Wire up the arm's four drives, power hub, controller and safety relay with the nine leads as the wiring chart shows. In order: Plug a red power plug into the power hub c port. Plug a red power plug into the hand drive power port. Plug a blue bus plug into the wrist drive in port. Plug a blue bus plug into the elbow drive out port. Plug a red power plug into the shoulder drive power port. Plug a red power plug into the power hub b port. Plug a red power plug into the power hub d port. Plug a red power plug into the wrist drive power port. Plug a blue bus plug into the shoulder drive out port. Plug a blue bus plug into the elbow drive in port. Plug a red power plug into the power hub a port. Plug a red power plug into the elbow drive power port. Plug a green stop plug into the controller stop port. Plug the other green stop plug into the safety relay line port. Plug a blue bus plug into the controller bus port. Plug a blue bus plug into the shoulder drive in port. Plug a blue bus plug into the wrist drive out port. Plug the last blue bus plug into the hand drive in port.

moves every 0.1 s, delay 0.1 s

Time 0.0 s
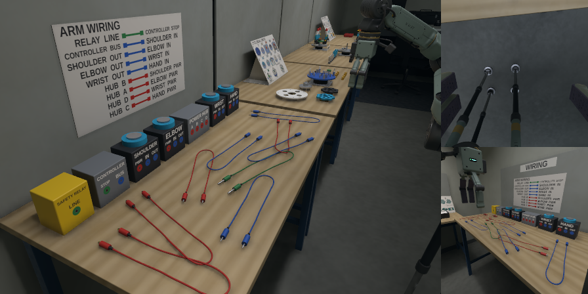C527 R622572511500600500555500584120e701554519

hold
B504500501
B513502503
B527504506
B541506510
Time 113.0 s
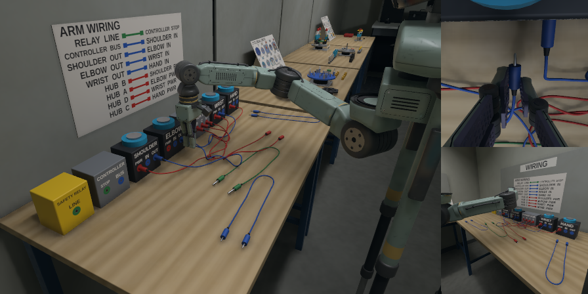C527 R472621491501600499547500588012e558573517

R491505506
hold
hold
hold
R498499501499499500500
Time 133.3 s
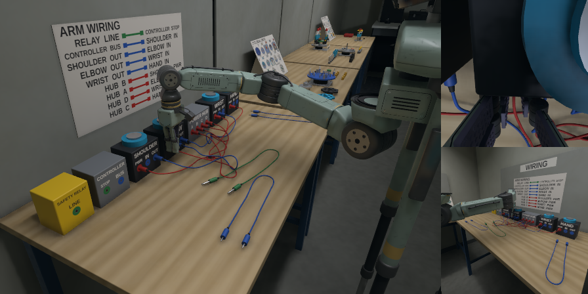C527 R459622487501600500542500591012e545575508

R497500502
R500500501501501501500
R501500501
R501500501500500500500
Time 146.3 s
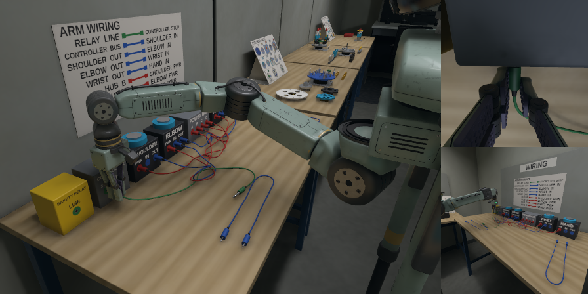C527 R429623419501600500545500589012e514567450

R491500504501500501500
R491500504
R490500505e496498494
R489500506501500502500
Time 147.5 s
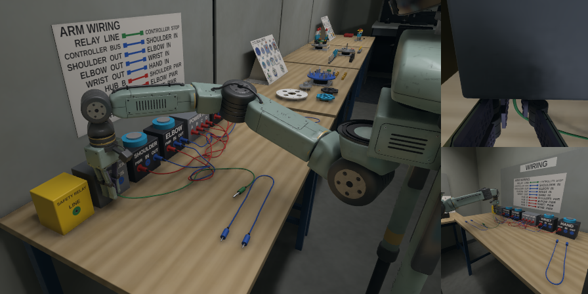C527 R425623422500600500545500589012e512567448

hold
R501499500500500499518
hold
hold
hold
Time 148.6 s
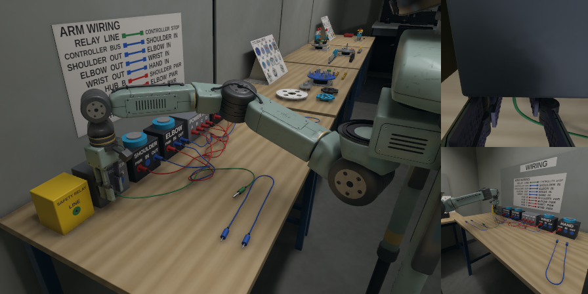C527 R426623422501600500545500589030e511567447

R526477495500494501500
R538474497500488500500e531480522
R551481504500480500500e540483530
R558492511499473499500e547493535
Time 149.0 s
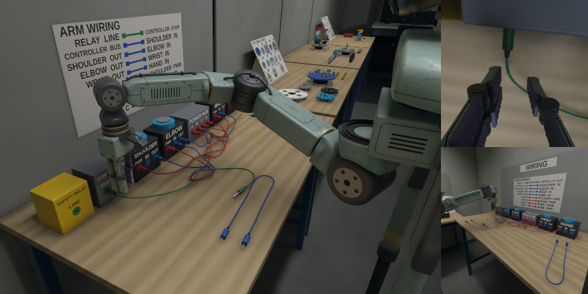C527 R438614420500600501534500594030e519562453

R562500516499469499500e552501536
R566501518500467499500e556503534
R568501517500466499500e558507531
R569501517499466498500e560512528
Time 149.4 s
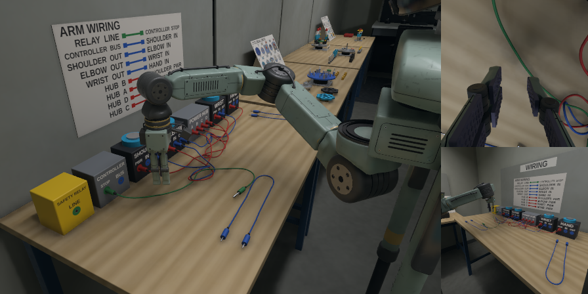C527 R464613427499600501490499600030e540560467

R566502516499467498500e559514522
R566503516500467499500e560517518
R563504517500468499500e560520514
R561505518500470498500e564513508
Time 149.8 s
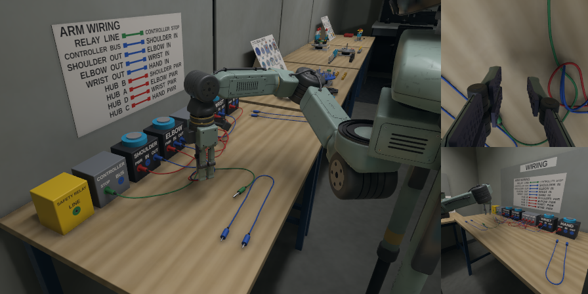C527 R491614433499600500446499584030e565566477

R558508517500478498500e564505500
R554510514500485499500e561508496
R541511510499492499500e547513496
R526510506
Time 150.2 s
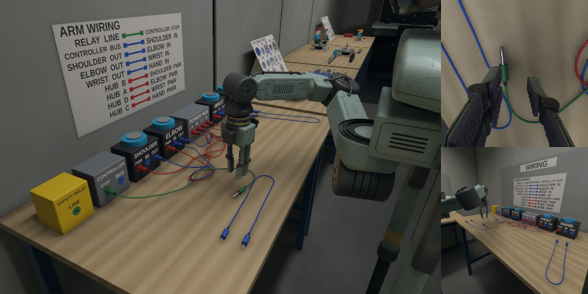C527 R514617440499600501425499566030e592570479

R512506503
R504502501
hold
hold
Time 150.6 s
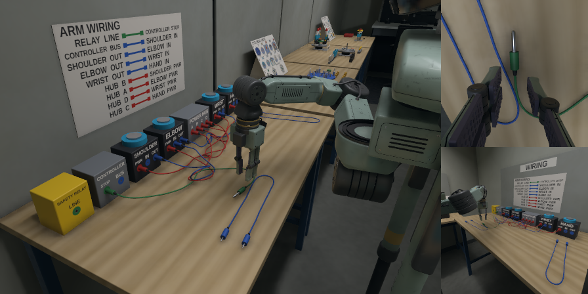C527 R519619441500600500424500565030e600574478

hold
R499507501500498500500
R498515501500497500500
R498524500500497500500
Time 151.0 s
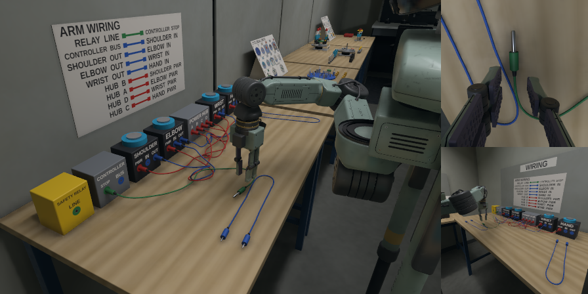C527 R519621441500600500423500564030e600574478

R499527498501498500500
R500522498
R500514499500499500500e500503500
R499507500e501500500
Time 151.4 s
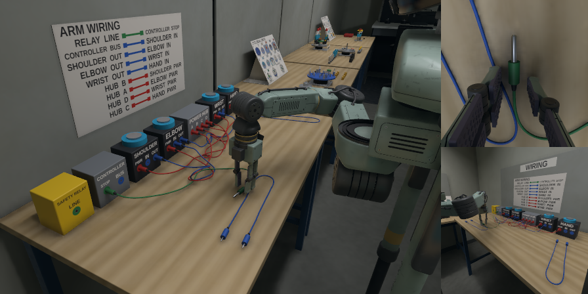C527 R518631441500600500421500562030e599580479

hold
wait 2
R500501500500500500470
hold
hold
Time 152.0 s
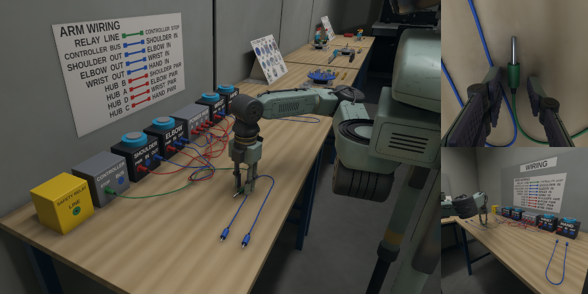C527 R518632441500600500421501561030e599580479

hold
hold
hold
hold
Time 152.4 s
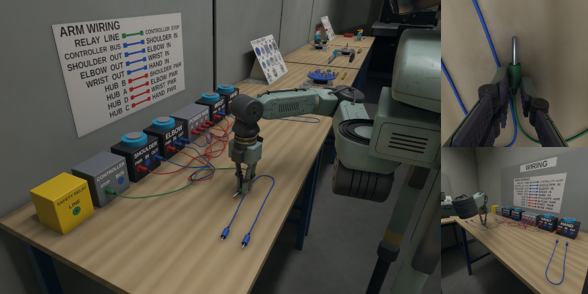C527 R518632441501600500421501561013e599580479

hold
hold
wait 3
R500500501
hold
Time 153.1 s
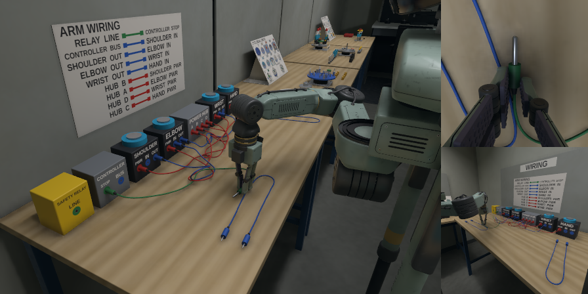C527 R518632441500600500421501561013e599580479

hold
hold
R501492500
R500481499500501500500
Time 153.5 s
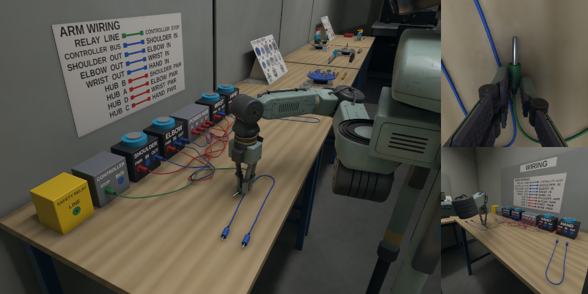C527 R518632441500600500421500561013e599580479

R491466495500504500500
R478457489500509500500e471469500
R464464480500516500500e454462498
R453476472500521500500e442463495
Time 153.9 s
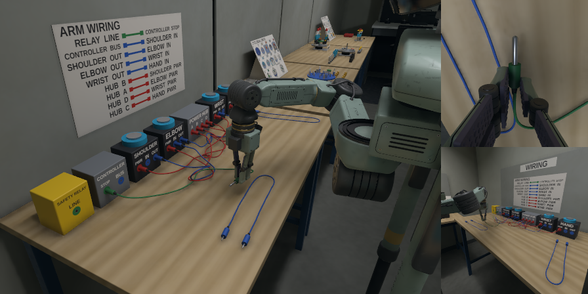C527 R514619439500600500425500566012e594572479

R445484468500524500500e435465491
R444486467500525501500e435473487
R446488467500526501500e435490487
R445491466500526501500
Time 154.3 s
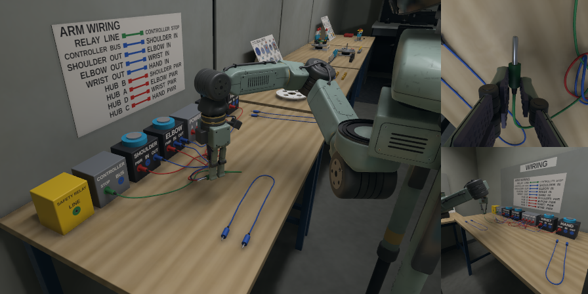C527 R493611426501600500450500586013e568558475

R444497468500526501500e436503481
R442502468500526501500e438505477
R443509467500526501500
R443512465501526501500
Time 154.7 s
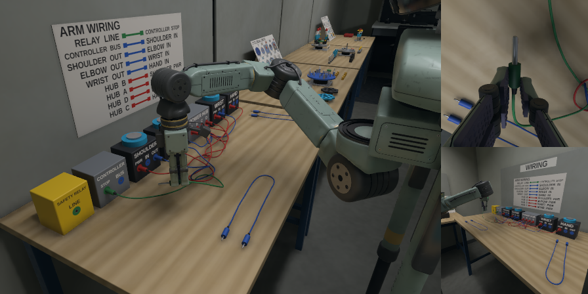C527 R470608413501600500485500599012e541558467

R444512465501526502500
R445511468500525502500e454502461
R444512471500525502500e457505459
R444514475500523501500e460509458
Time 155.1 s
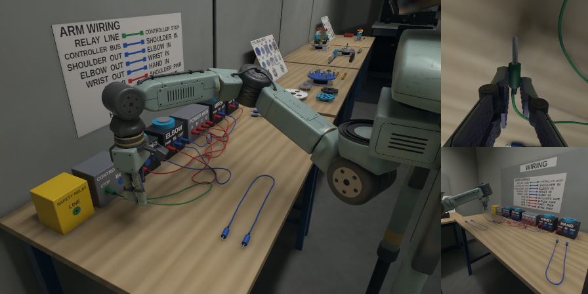C527 R447613398501600500521500598012e519558452

R450518487500517501500e467514465
R459520499500510502500e477514475
R472517506500505502500e486513486
R482512507
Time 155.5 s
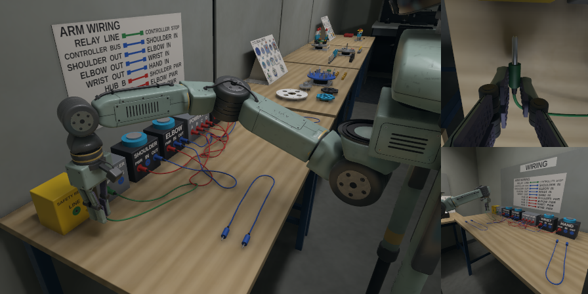C527 R427619392501600500545500589013e505563436

R491506506
hold
hold
hold
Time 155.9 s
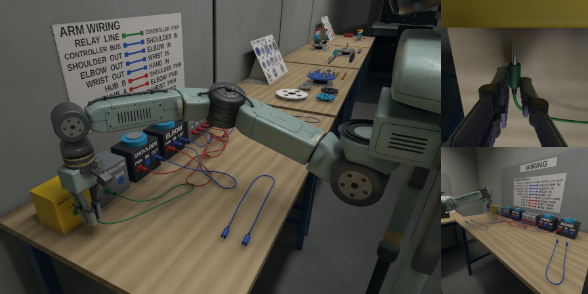C527 R422622394500600500546500589013e503566434

R498502503501499500500
R497502505
R495502505500499499500
R494501504
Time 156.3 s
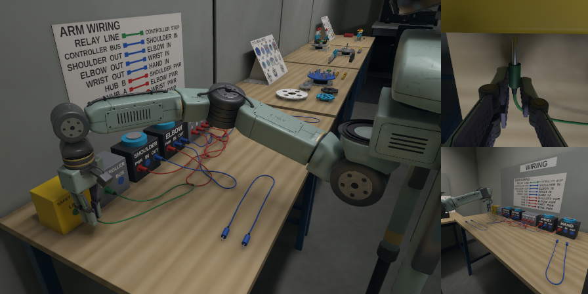C527 R421622395500600501546500589013e503566434

R493500503
R492499504
R490500505
R491501505
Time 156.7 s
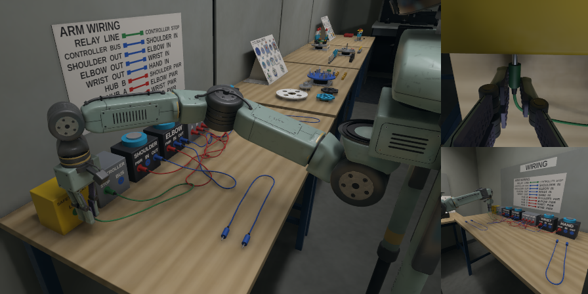C527 R419622396501600500545500589012e501567432

R492501505500500501500
R491500505
R491500505
R490500505
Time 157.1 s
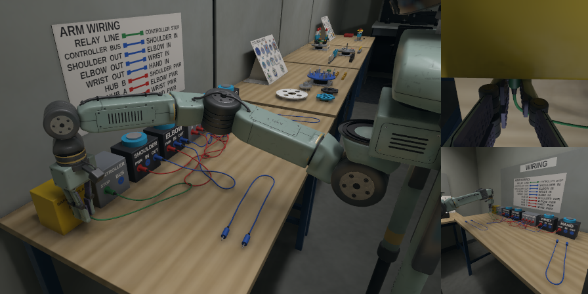C527 R416622398501600500545500589012e500568429

R489500506501500502500
R490501506502500503500
R492501504
hold
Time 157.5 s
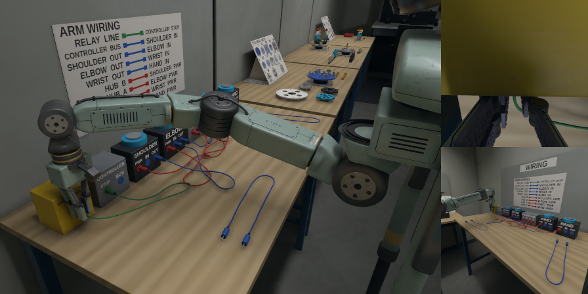C527 R414622399501600500545499589012e498569427

R497500502500500502500
R500500500500500501500
R501500500
hold
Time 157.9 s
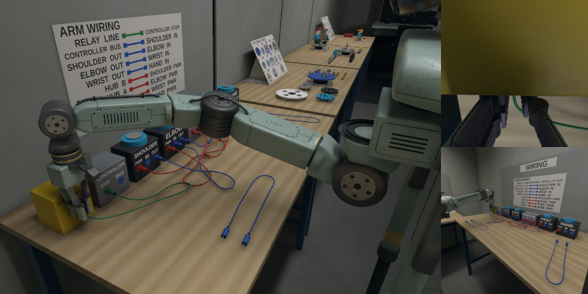C527 R414622399501600500545499590012e498569427

hold
R500500500500501500517
hold
hold
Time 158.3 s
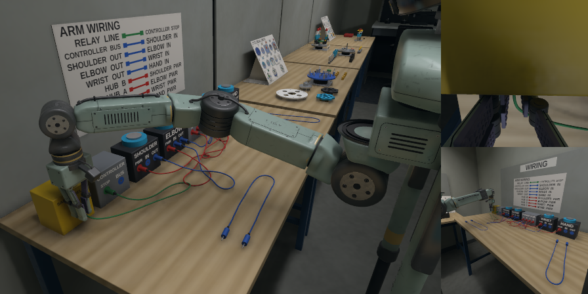C527 R414622399500600501545499589014e499569428

hold
hold
hold
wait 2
R506494497e504492504
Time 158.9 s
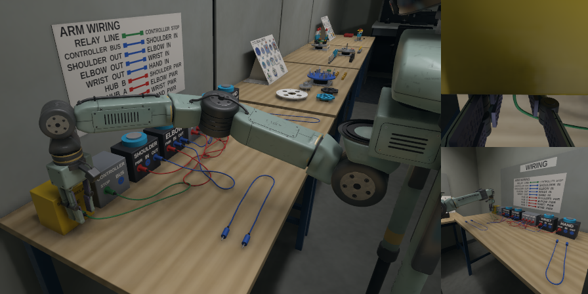C527 R414622399500600501545499589030e499569428

R513488494499499500500e509487510
R528480492500493500500
R542478491500485500500
R553482494500474500500e530484538
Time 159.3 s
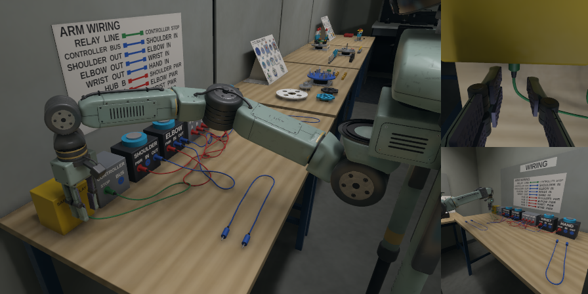C527 R419618397500600500542500591030e502565432

R558490496499465499500e533488539
R559498498499460499500e532494537
R558502499500459498500e530502534
R559503500500458498500e530505532
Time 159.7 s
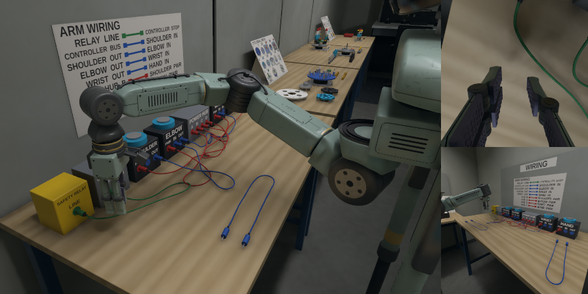C527 R442613395499600500499500600030e515559448

R559501501500458498500e530506529
R560502502500459499500e531508528
R562503501500459499500e531512527
R561503500500460498500e529513524
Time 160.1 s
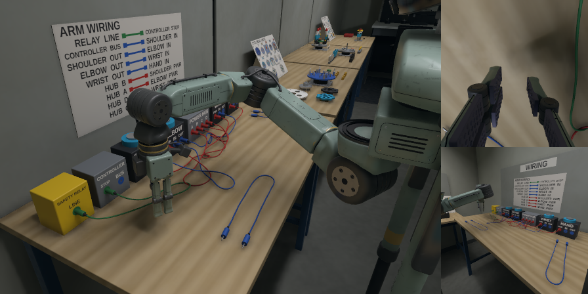C527 R467614395499600501443499582030e528561461

R560502500500463498500e528514521
R559506501500471498500e529514520
R554510502499481498500e528514517
R540511500499490498500
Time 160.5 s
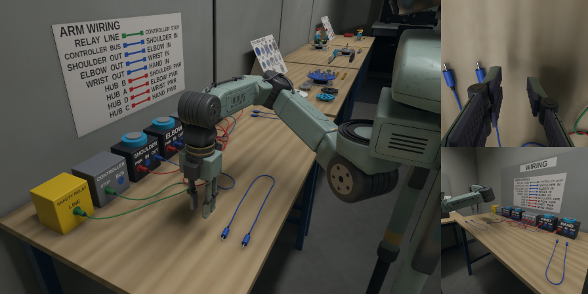C527 R492616395499600501410499544030e541567470

R526509499
R513505498
hold
R500500500
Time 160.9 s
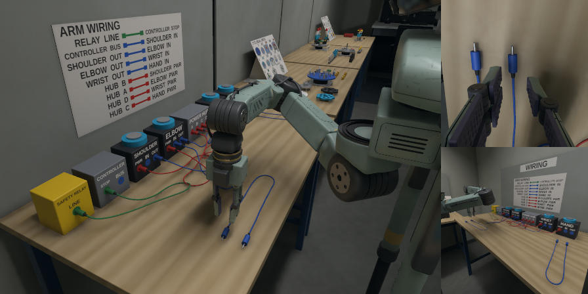C527 R504619395500600500407500536030e547570474

R499500500500500500500
R500500500
R500501500
R499508500
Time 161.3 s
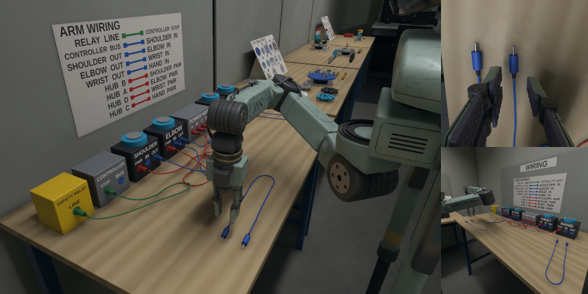C527 R504619395500600500407500536030e547570474

R498517500500499500500
R499525500500498500500
R501527500e499510501
R502522499500499500500
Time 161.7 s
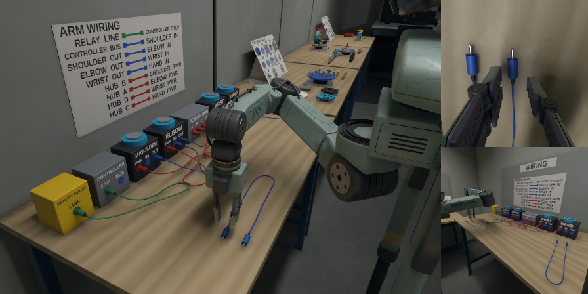C527 R504626395500600500406500534030e546574474

R502515500
R501507500
R500502500
hold
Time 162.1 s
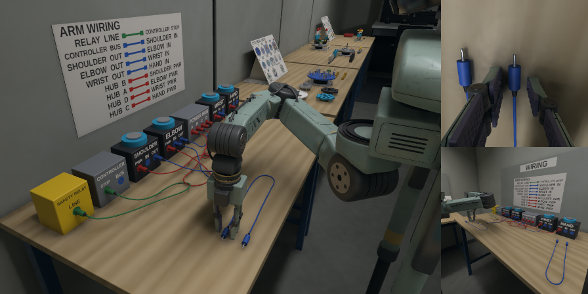C527 R504633395500600500406500534030e546576475

hold
R500500500500499500470
hold
R500500500500500500500
hold
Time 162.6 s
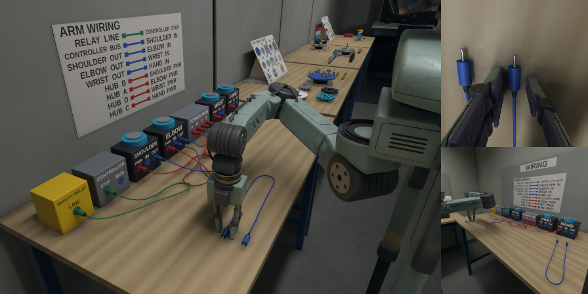C527 R504633395500600500406500533024e546576475

hold
hold
hold
hold
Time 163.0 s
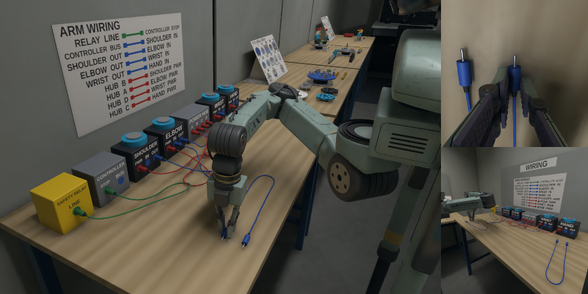C527 R504633395500600500406500533012e546576475

hold
hold
R501489499
R500477499500501500500
R493462504500507500500
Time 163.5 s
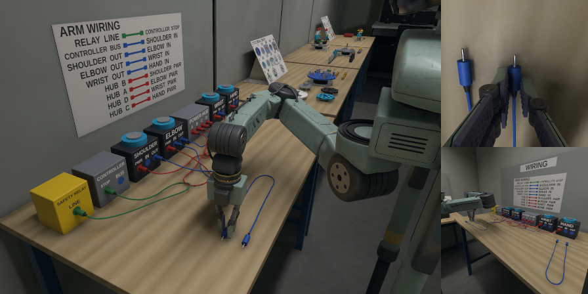C527 R504631395500600500406500533012e546576475

R484456512500515500500e505475495
R468464520500527500500e505474495
R455478526500537500500e500478493
R448490528500542500500e494483492
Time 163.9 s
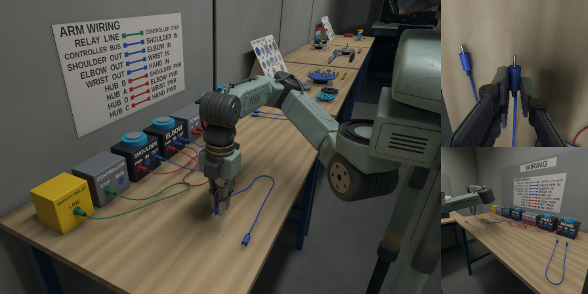C527 R498615399500600500415500552012e548567473

R446496529500544500500e490485491
R447501528501544501500e486488490
R447505527501544501500e482492489
R446507527501544501500e479495488
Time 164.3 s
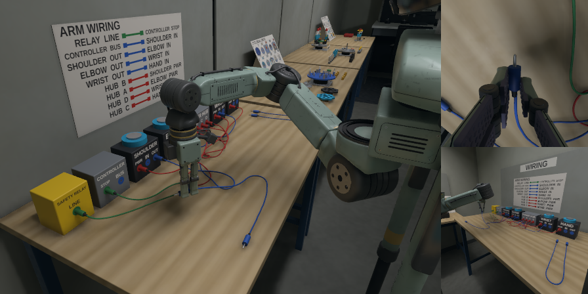C527 R476613411501600499460501591012e544561469

R446508528501543501500e476497486
R447511528501542501500e474501485
R447514528501539501500e473506485
R454516525501527502500e475509487
